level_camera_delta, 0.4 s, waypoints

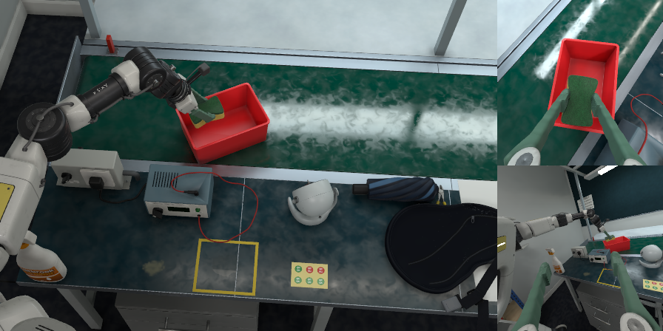R -22 1189 234, -49 7 87, 87 12 48, 124. L -134 1400 1013, 38 89 27, 40 10 -91, 42. Camera 1557, 0 86 51, 100 1 0

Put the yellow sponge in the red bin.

R500500500 L507573504500500500498
